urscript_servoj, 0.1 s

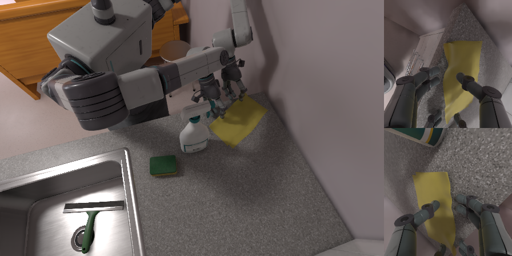R joints 137 14 -115 100 -90 75 104, 556 -8 945, 46 -17 -87, -82 30 -49, 30, tips 0 -24 146, 12 23 147, -12 23 147. L joints 139 42 -123 111 -91 53 48, 592 108 945, 47 -18 -87, 81 -30 50, 30, tips 0 24 145, 12 -23 147, -12 -23 147. Torso joints 165. Camera 663 -423 1602, -23 41 -88, 88 47 -1
servoj([2.3829, 0.2363, -2.0061, 1.7529, -1.5768, 1.3174, 1.8068]) # right
rq_move(194) # right
set_thumb([0.000, -0.024, 0.146]) # right
set_index([0.012, 0.023, 0.147]) # right
set_middle([-0.012, 0.023, 0.147]) # right
servoj([2.4273, 0.7407, -2.1457, 1.9392, -1.5862, 0.9164, 0.8431]) # left
rq_move(195) # left
set_thumb([0.000, 0.024, 0.145]) # left
set_index([0.012, -0.023, 0.147]) # left
set_middle([-0.012, -0.023, 0.147]) # left
set_torso([0.165])

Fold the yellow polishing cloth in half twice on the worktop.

servoj([2.4108, 0.2306, -1.9742, 1.7856, -1.5480, 1.3505, 1.8345]) # right
set_thumb([0.000, -0.025, 0.145]) # right
set_index([0.012, 0.024, 0.147]) # right
servoj([2.4675, 0.7894, -2.1367, 1.9998, -1.5749, 0.9527, 0.8474]) # left
rq_move(194) # left
set_thumb([0.000, 0.024, 0.146]) # left
set_index([0.012, -0.024, 0.147]) # left
set_middle([-0.012, -0.024, 0.147]) # left
